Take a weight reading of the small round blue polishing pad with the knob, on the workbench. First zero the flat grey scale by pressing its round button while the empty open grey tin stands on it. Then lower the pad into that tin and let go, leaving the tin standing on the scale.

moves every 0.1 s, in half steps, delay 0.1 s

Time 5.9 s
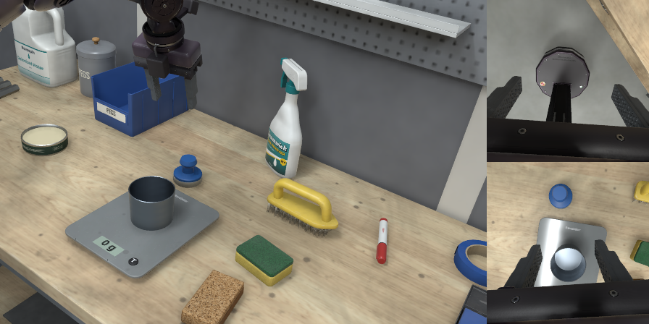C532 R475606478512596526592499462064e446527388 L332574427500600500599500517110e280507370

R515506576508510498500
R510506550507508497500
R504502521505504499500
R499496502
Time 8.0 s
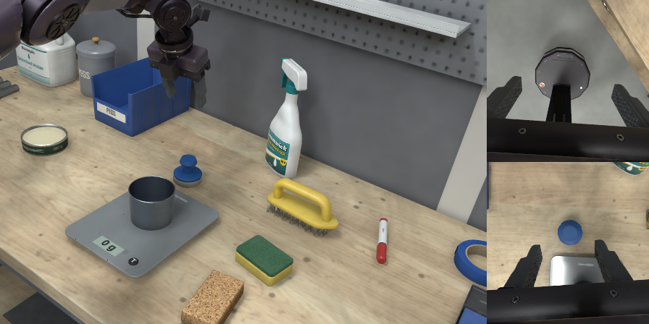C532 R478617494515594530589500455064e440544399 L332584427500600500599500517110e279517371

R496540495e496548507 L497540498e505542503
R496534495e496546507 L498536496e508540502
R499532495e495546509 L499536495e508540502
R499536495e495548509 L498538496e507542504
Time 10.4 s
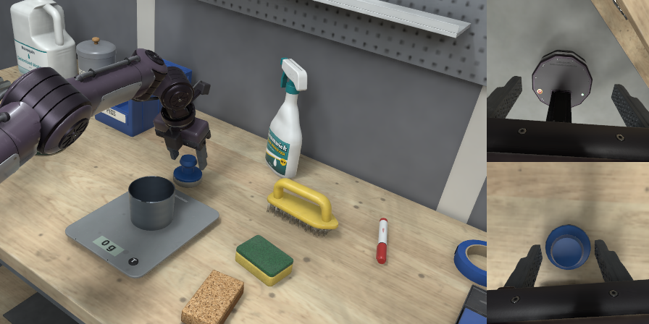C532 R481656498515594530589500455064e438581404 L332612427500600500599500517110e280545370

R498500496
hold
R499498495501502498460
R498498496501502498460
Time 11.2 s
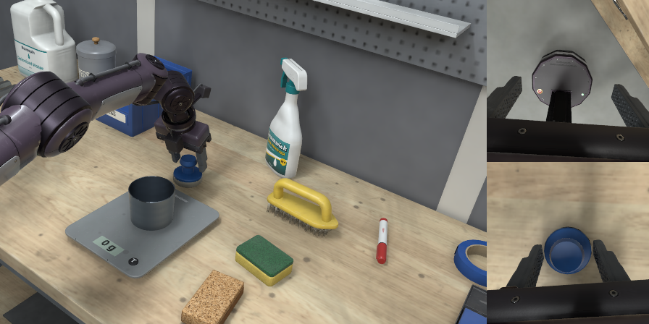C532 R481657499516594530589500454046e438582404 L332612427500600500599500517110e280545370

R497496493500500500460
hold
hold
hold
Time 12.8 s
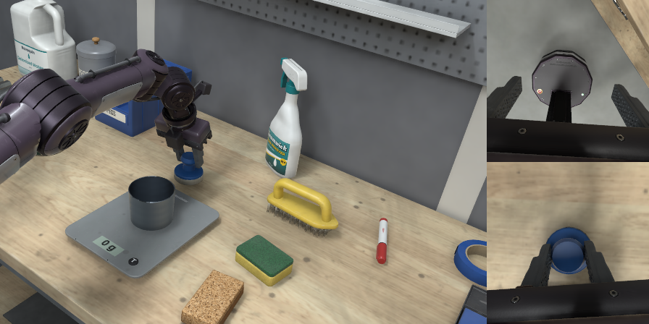C532 R481651498516594530589500454038e438579404 L332612427500600500599500517110e280545370

R482400480
R482408457
R481428430
R477454410
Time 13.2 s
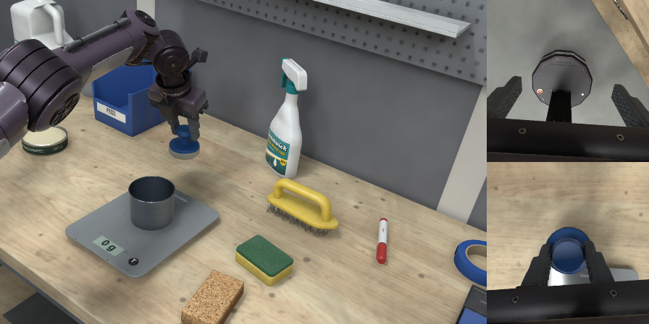C532 R478632490516594531589500454038e440565394 L331612427500600500599500517110e280545370

R470476398e548452403
R466492393e549468401
R462498396e547486405
R463504406e542500418
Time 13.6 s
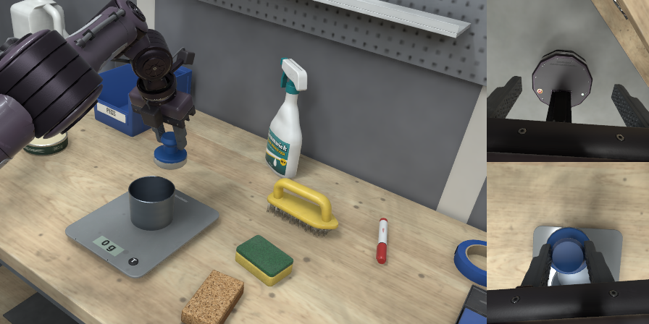C532 R472629468516594531589500454038e452557371 L332611426500600500599500517110e280545370

R465506421e531506437
R473506447
R483504469
R492502486
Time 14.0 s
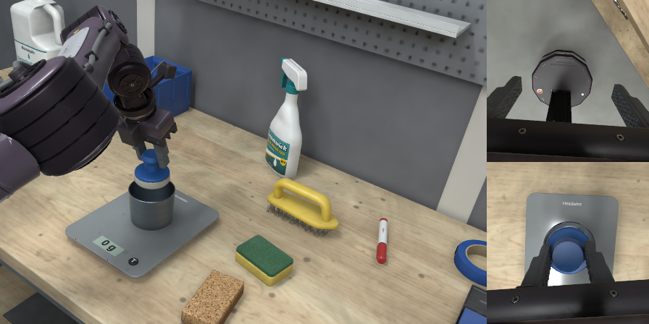C532 R466630456516594531589500454038e458558360 L332611427500600500599500517110e280545370

hold
hold
hold
R501508498
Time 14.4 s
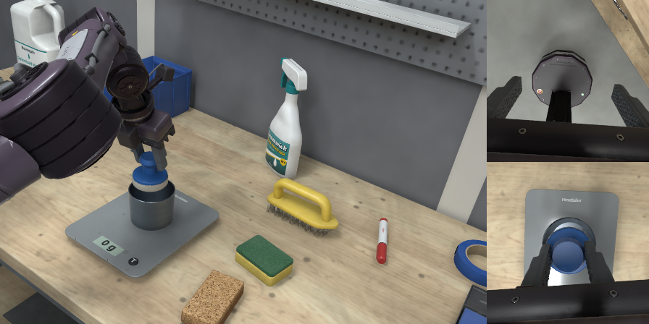C532 R466631456516594530589500454038e458558359 L332612427500600500599500517110e280545370

R503522499
R503538499
R498548499
R496554500
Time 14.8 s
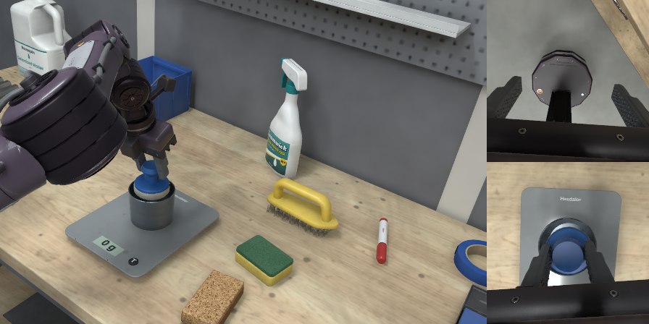C532 R467639456516594530589500454038e460562361 L332612427500600500599500517110e280545370

R497554498
R497544498
R498532496
R499522497
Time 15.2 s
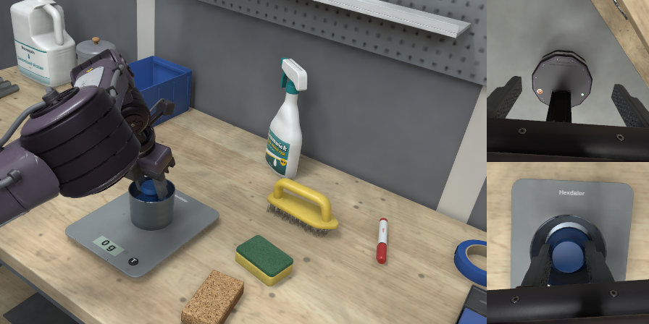C532 R467649456516594530589500454038e462566362 L332612427500600500599500517110e280545370

R499514497
R499506497
hold
hold
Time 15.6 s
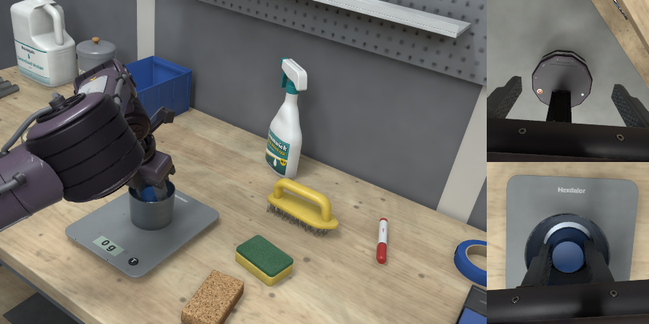C532 R467652456516594530589500454038e463567363 L332612427500600500599500517110e280545370

hold
R498498496500500500514
R498498496500500500505
hold
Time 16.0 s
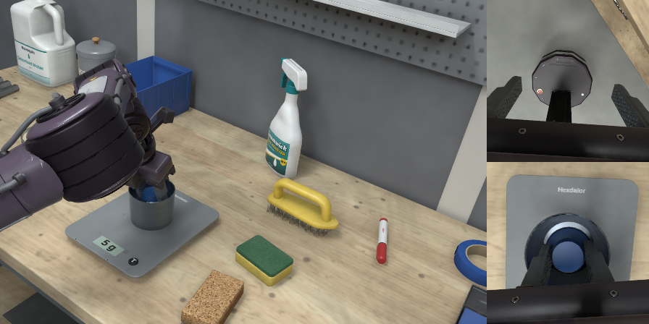C532 R467652456516594530589500454039e463567363 L332612427500600500599500517110e280545370

hold
R498484496
R498462496e489482498
R496434495501500498509e484470493
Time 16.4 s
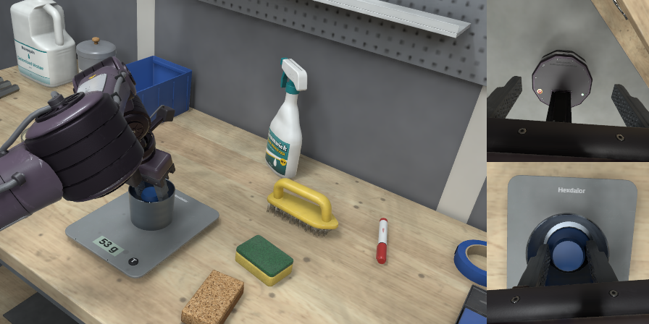C532 R467648456516594530589500454043e462566362 L332612427500600500599500517110e280545370

R495412492e478464489
R490402482500500500519e478464482
R484406467e482466471
R482422464500500500525e486472469
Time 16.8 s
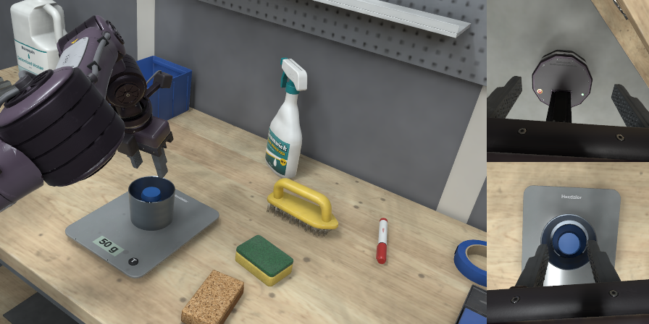C532 R465628453516594531589500454061e458558356 L331612427500600500599500517110e280545370

R483446466
R488468477
hold
hold
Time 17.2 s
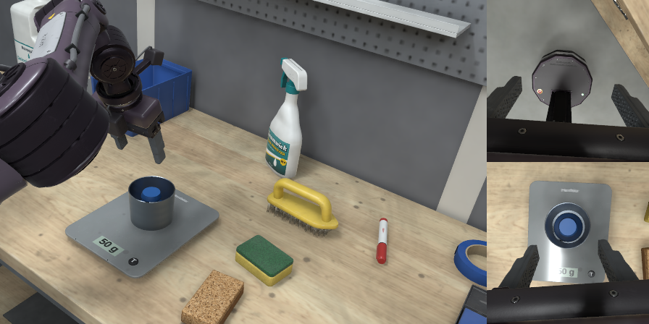C532 R463620448516594531589500454072e457555352 L332612426500600500599500517110e280545371

R499498497
hold
hold
R498498496
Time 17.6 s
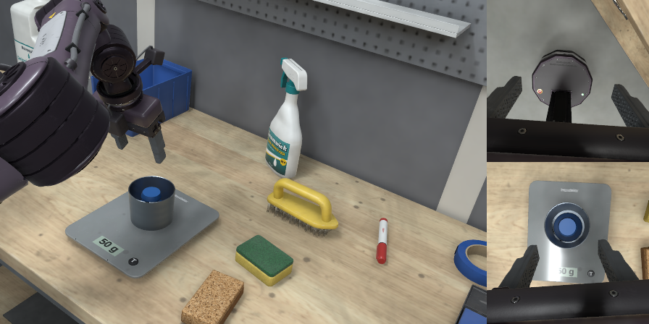C532 R463620448516594530589500454072e457555352 L332612427500600500599500517110e280545370

hold
hold
hold
hold
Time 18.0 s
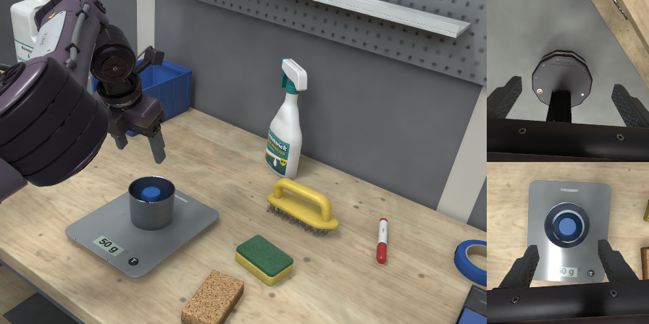C532 R463620448516594530589500454072e457555352 L332612427500600500599500517110e280545370

hold
hold
hold
hold
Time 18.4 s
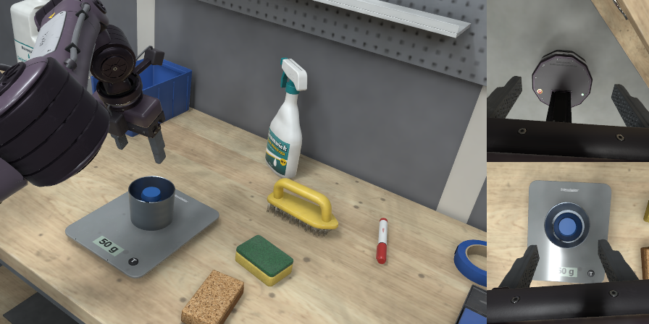C532 R463620448516594530589500454072e457555352 L332612427500600500599500517110e280545370

done
